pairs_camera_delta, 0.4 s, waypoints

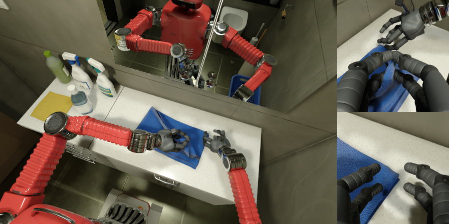R 228 125 927, -18 -35 92, 98 -15 14, 35, tips 18 -26 147, 18 25 147, -18 25 146, -18 -25 147. L 72 130 783, 77 10 63, 26 85 -46, 0, tips 18 4 147, 18 -6 148, -18 -9 148, -18 7 148. Camera 922, 5 -49 -87

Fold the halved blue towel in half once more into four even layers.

R: position x=+2 y=+0 z=-2 rotation rx=-0.2 ry=+0.9 rz=+1.7 grip=+14 thumb thumb_x=+0 thumb_y=-7 thumb_z=+0 index index_x=+0 index_y=+8 index_z=+0 middle middle_x=+0 middle_y=+8 middle_z=+0 ring ring_x=+0 ring_y=-8 ring_z=+0 | L: position x=+0 y=+0 z=+0 thumb thumb_x=+0 thumb_y=-25 thumb_z=-16 index index_x=+0 index_y=+40 index_z=-29 middle middle_x=+0 middle_y=+41 middle_z=-28 ring ring_x=+0 ring_y=-39 ring_z=-27
